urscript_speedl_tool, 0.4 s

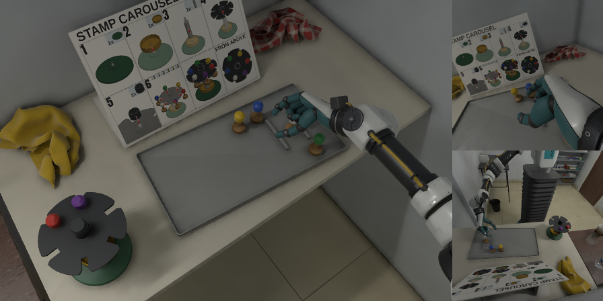R 134 777 550, -77 63 -8, -10 0 99, 30, tips 14 16 125, 15 78 125, 6 44 74, -10 40 66, -22 39 59. Base. Camera 885, 1 85 52, 100 -2 0

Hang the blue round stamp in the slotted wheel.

speedl(in_tool([-0.132, 0.073, -0.114, -0.24, -0.02, 0.18]), a=5)
rq_move(178)
set_thumb([0.000, 0.000, 0.000])
set_index([0.000, 0.000, 0.000])
set_middle([0.000, 0.000, 0.000])
set_ring([0.000, 0.000, 0.000])
set_little([0.000, 0.000, 0.000])
set_base([0.000, 0.000, 0.000])
